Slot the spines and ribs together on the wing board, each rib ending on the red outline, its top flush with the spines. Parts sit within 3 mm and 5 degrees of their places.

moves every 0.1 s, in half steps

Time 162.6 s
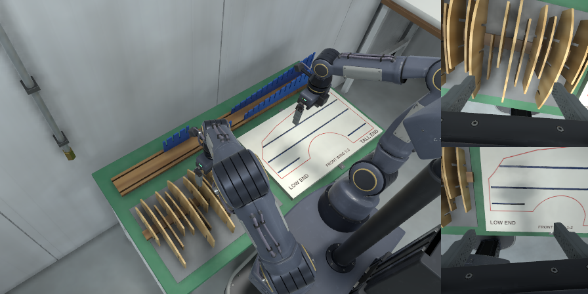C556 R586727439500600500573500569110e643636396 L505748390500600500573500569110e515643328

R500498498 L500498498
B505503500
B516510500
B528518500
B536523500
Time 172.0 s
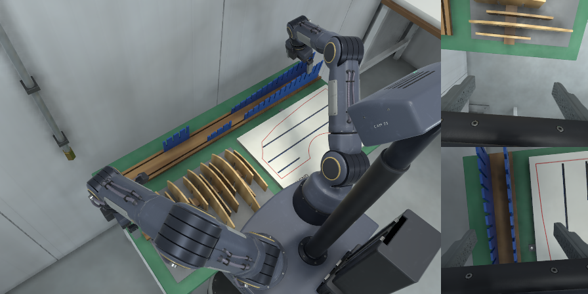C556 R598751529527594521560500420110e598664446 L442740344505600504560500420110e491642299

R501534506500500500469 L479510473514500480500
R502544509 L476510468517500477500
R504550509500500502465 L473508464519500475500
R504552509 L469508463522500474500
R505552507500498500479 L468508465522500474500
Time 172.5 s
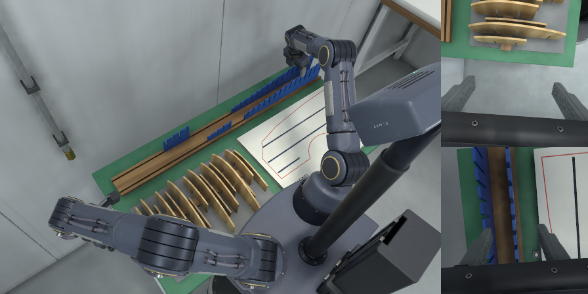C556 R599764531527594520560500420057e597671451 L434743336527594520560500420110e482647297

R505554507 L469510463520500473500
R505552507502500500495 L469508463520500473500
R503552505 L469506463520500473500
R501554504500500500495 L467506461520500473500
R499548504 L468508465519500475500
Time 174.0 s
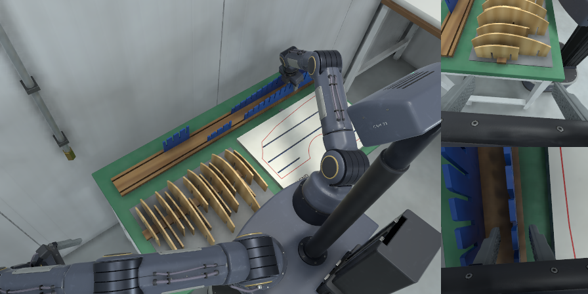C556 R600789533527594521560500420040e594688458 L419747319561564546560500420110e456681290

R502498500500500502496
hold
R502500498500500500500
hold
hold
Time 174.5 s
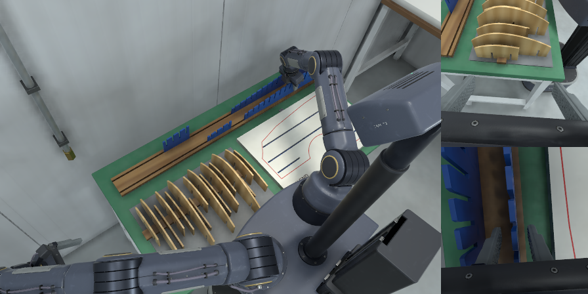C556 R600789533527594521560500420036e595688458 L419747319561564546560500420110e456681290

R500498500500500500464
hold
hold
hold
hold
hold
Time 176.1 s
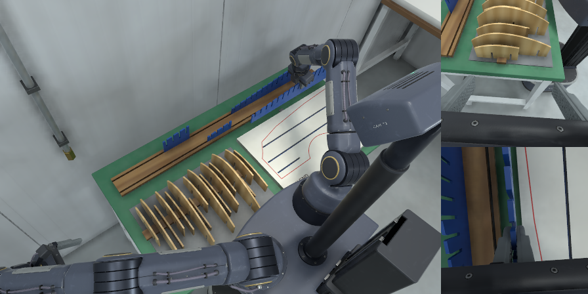C556 R607776519527594521560501420006e599670450 L419747319561564546560500420110e456681290

R537502432
R535500432
R532498433
R532498433
R529502441
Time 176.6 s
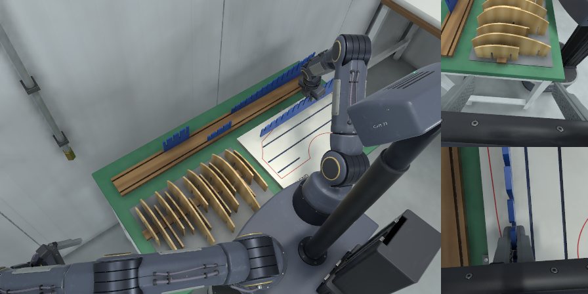C556 R615777501527594521560501420006e602660442 L419747319561564546560500420110e456681290

R520508453
R515516468
R510522482
R506522491
R505518497
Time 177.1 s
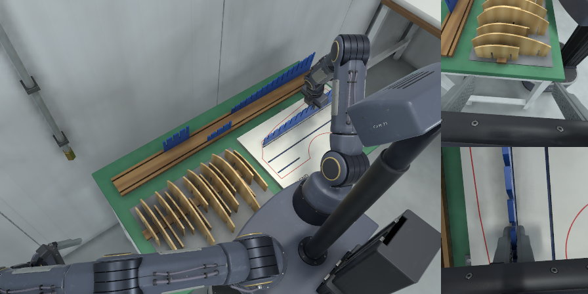C556 R618782495527594521560500420006e601659442 L419747319561564546560500420110e456681290

hold
R502502498
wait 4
R502498500
hold
hold
hold
R500500498
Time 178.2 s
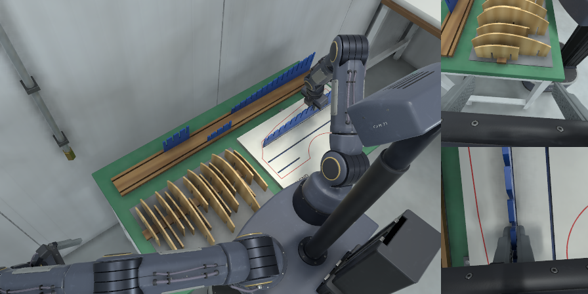C556 R618783495527594521560500420006e601660443 L419747319561564546560500420110e456681290

R501504496
R501504496
R500504498
hold
hold
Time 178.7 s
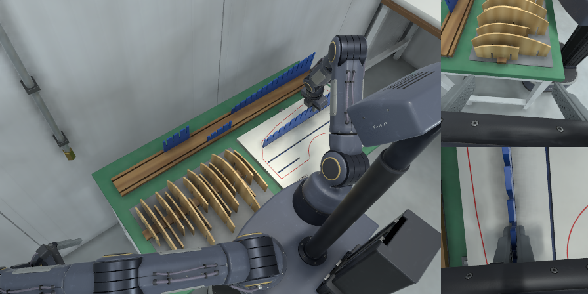C556 R618784495527594521560500420006e600661443 L419747319561564546560500420110e456681290

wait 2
R502500498
hold
R502502498
hold
R502502500
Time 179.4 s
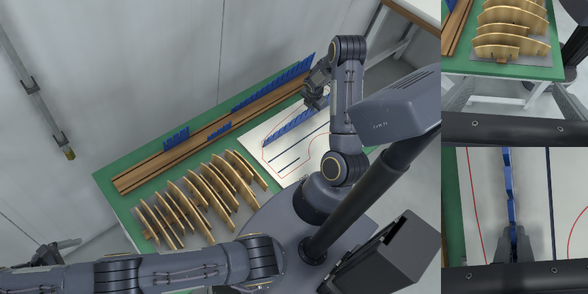C556 R618785495527594521560500420006e600661444 L419747319561564546560500420110e456681290

R502504498
R502504498
R502502498
R500502500
R500504500
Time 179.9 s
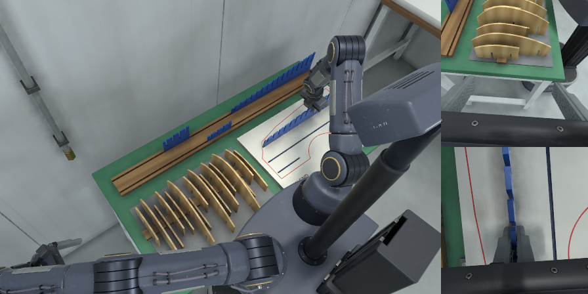C556 R618786495527594521560500420006e600662444 L419747319561564546560500420110e456681290

R500504498
R500504498
R502502498
R502502500
R500504500
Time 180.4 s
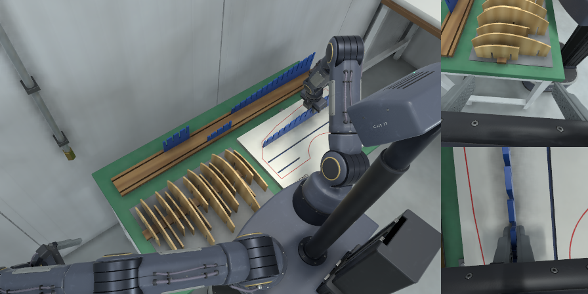C556 R618787495527594521560500420006e599663445 L419747319561564546560500420110e456681290

R500504500
R500504498
R502498498
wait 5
R500500500500500500530
hold
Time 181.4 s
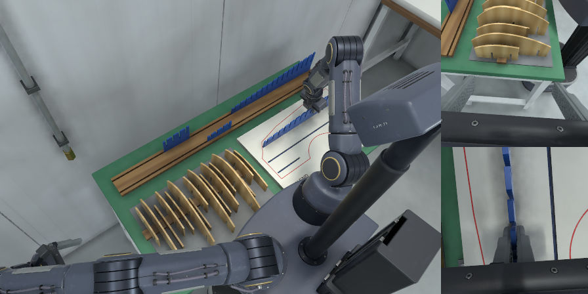C556 R618787495527594521560500420006e599663445 L419747319561564546560500420110e456681290

hold
hold
hold
hold
hold
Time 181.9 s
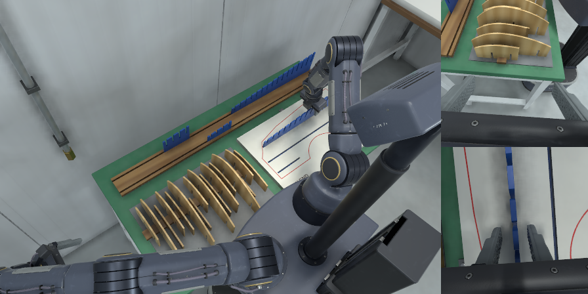C556 R618787495527594521560500420036e599663445 L419747319561564546560500420110e456681290

hold
R502494498
R502482500
R502468500
R500452500
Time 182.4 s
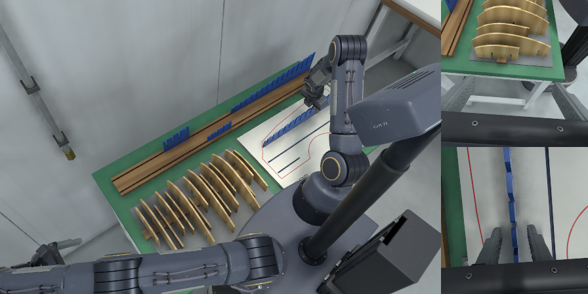C556 R618782495527594521560500420036e600661443 L419747319561564546560500420110e456681290

R500438502
R499428504
R493432515
R480458539
R469480561
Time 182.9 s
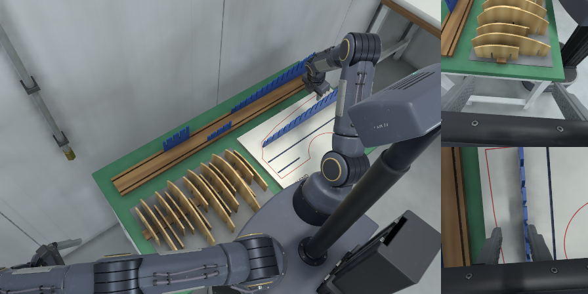C556 R615767501527594521560501420036e604653436 L419747319561564546560500420110e456681290

R461492572
R454496576
R452500576
R452504574
R453504578
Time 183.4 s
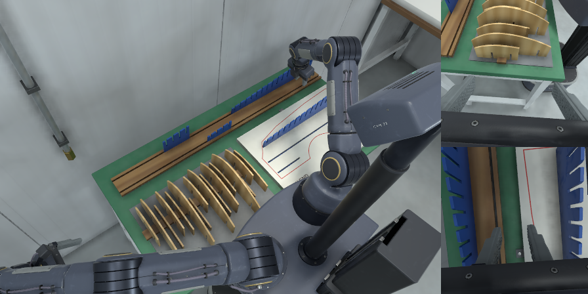C556 R602767522527594520560500420036e597664446 L419747319561564546560500420110e456681290

R454502582
R452502582
R454508576
R463524562
R475542542
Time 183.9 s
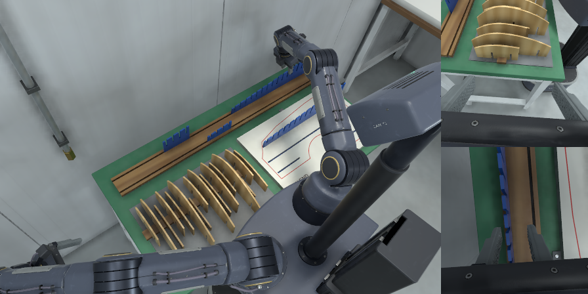C556 R591770540527594520560500420036e590685457 L419747319561564546560500420110e456681290

R489560522
R500566508
R504560503
R502546502
R500534502
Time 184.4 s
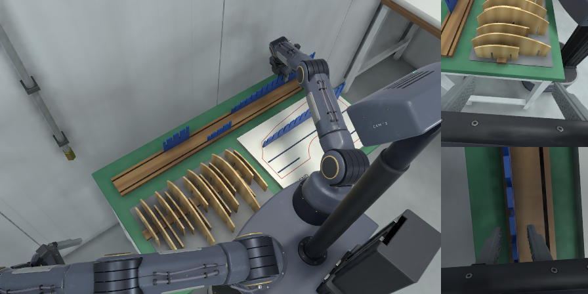C556 R589787543527594521560500420036e588700461 L419747319561564546560500420110e456681290

R500524500
hold
hold
hold
hold
R502498500500500500464
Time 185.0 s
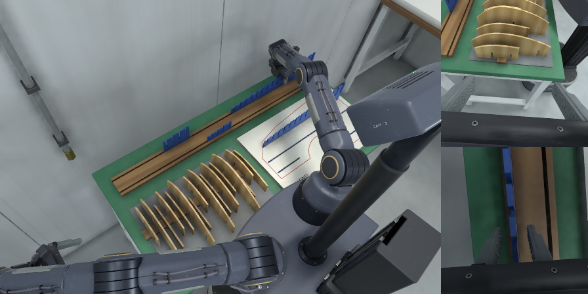C556 R589789544527594521560500420036e588702461 L419747319561564546560500420110e456681290

hold
R500500498
hold
hold
hold
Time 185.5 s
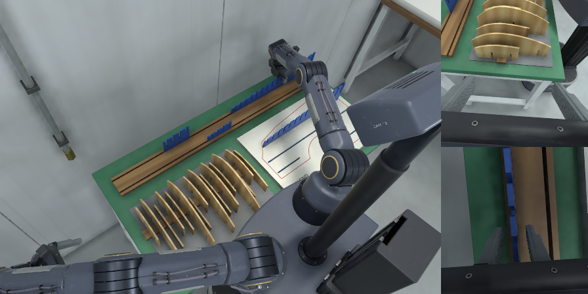C556 R589789544527594521560500420025e588702461 L419747319561564546560500420110e456681290

hold
hold
hold
hold
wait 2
R500486500
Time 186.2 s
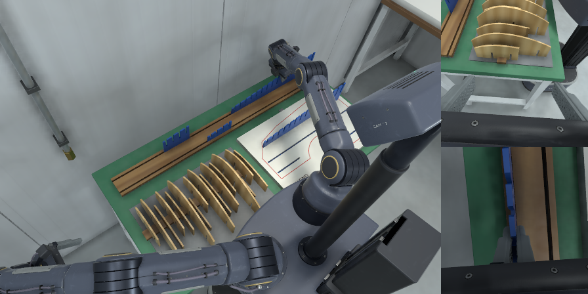C556 R589789544527594521560500420006e588702461 L419747319561564546560500420110e456681290

R500474498
R498456500
R498444498
R502434490e510452490
R508426481
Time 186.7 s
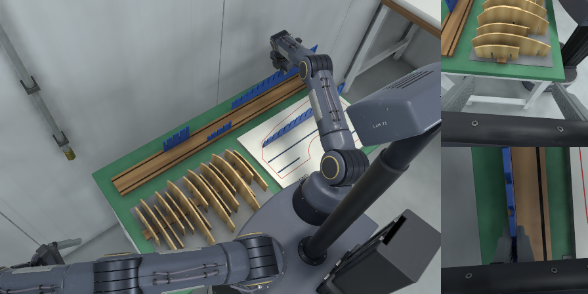C556 R589775542527594521560500420006e589693459 L419747319561564546560500420110e456681290

R513424468
R519424459
R524428452
R529428449
R532436445
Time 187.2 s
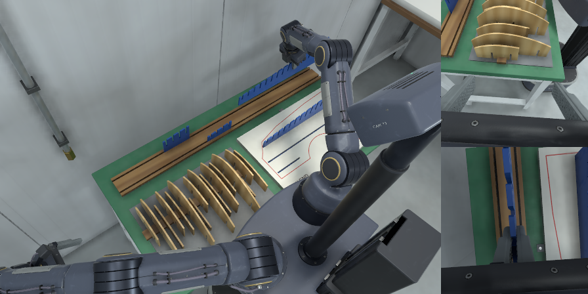C556 R595756531527594521560501420006e594670450 L419747319561564546560500420110e456681290

R532444443
R533458437
R536472434
R543484429
R546492426
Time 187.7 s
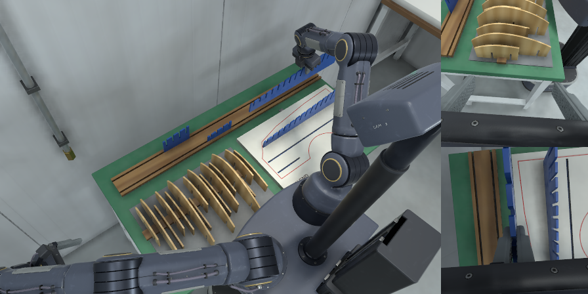C556 R604748513527594521560501420006e601653436 L419747319561564546560500420110e456681290

R549498422
R549500420
R549498420
R546496424
R546496424
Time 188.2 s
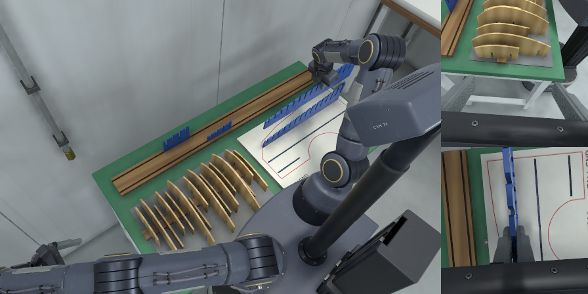C556 R617748492527594521560501420006e611643421 L419747319561564546560500420110e456681290

R546498428
R539512439
R531530451
R516552471
R507572485
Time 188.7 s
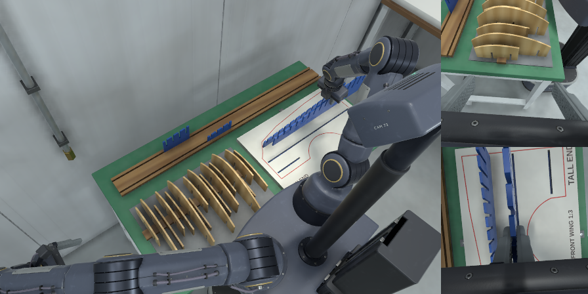C556 R624756479527594521560500420006e615640415 L419747319561564546560500420110e456681291

R503584496e470532565
R502586500e469538571
R504576501
R502566500
R500554500
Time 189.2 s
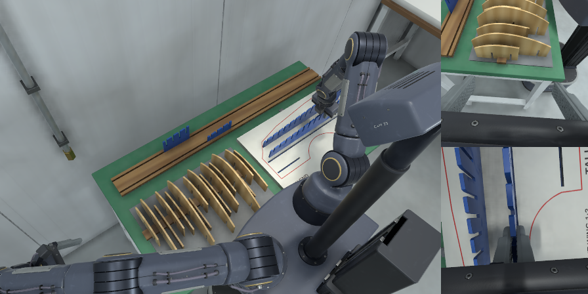C556 R625778479527594521560500420006e606650433 L419747319561564546560500420110e456681291

R500544500
R502530498
R502520498
R502508498
hold
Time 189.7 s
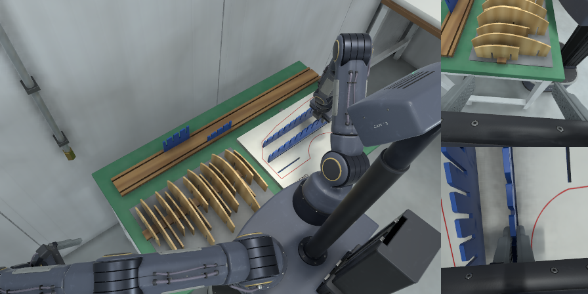C556 R625784479527594521560500420006e601656439 L419747319561564546560500420110e456681290

hold
R503500495
R506500493
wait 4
R502498500
R502500500
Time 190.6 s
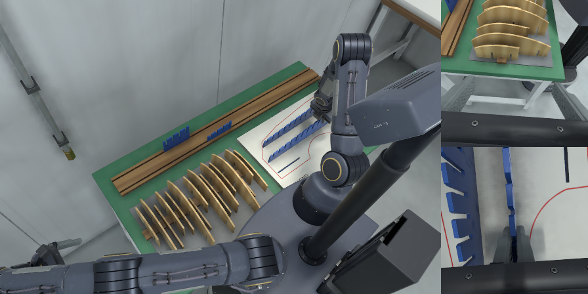C556 R625784478527594521560500420006e600656439 L419747319561564546560500420110e456681290

hold
R504502501
R504504501
R502504498
R502502498
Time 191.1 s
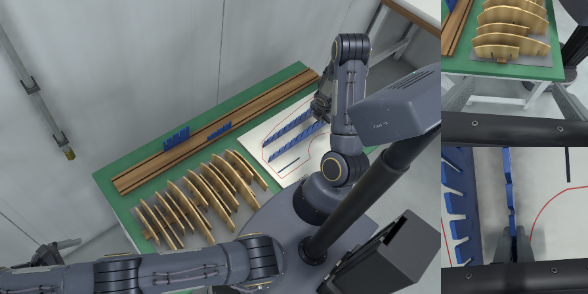C556 R626785478527594521560500420006e600657440 L419747319561564546560500420110e456681290

R502502498
R502504498
R502506498
hold
R504506499500500502500
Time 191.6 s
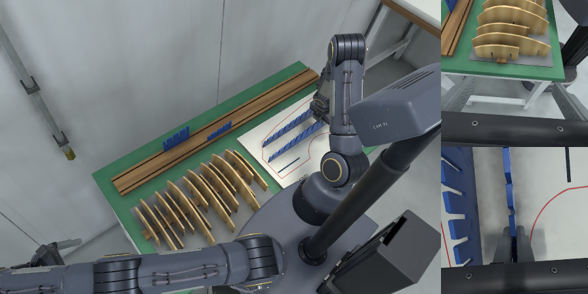C556 R625786478528594521560500420006e598658440 L418747319561564546560500420110e456681290

R504506499
R502498500500500500500
R504498501
hold
R504498499500500502500
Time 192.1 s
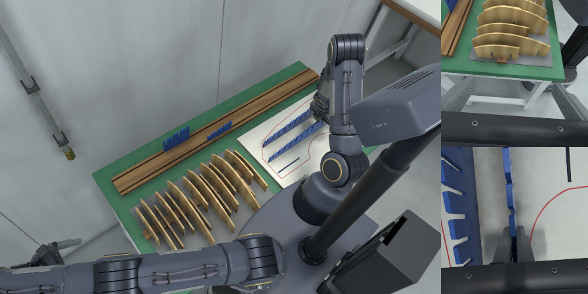C556 R626786478528594522560501420006e597658440 L418747319561564546560500420110e456681290

hold
hold
hold
R502500498498500500500
R502502498
R502504498
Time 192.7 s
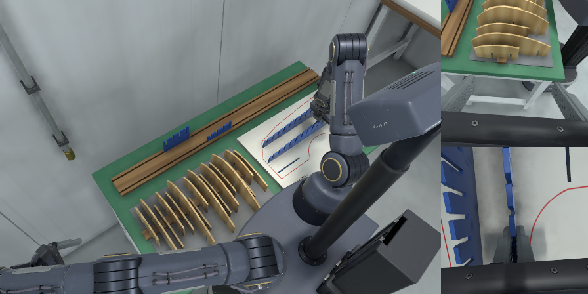C556 R626786478527594521560501420006e598657440 L419747319561564546560500420110e456681290

R503506496
R503506496498500502500
R502506498
R502502498
hold
